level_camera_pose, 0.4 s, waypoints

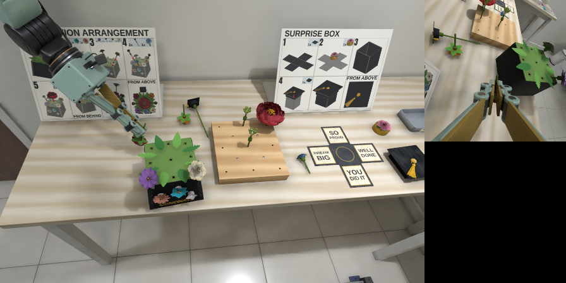R -192 572 472, 64 72 -26, 0 -34 -94, 4. Base. Camera 671, 5 80 60, 100 -6 0
R452643368564572474500466406004 B500500500

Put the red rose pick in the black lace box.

R452641371554572457494452413000
